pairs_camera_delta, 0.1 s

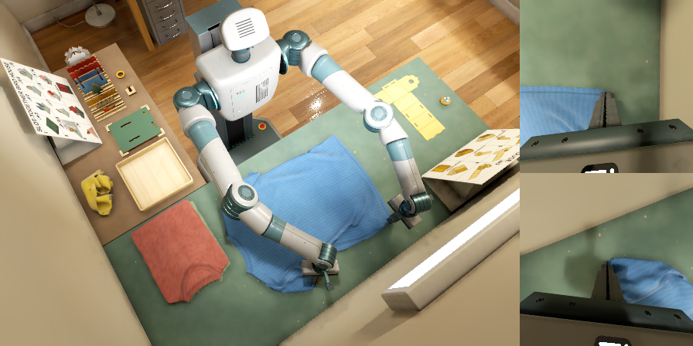R 216 423 1376, 0 57 82, -100 5 -3, 3. L 550 196 1468, -1 36 93, 55 78 -29, 2. Base. Camera 1452, 1 -35 -94

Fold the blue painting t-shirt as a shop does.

R: position x=+0 y=-2 z=-14 rotation rx=+0.2 ry=+0.0 rz=+0.0 grip=-2 | L: position x=+6 y=-8 z=-2 rotation rx=+0.0 ry=+0.0 rz=-0.1 grip=-2 | base forward=+0 left=+0 turn_left=+0.0
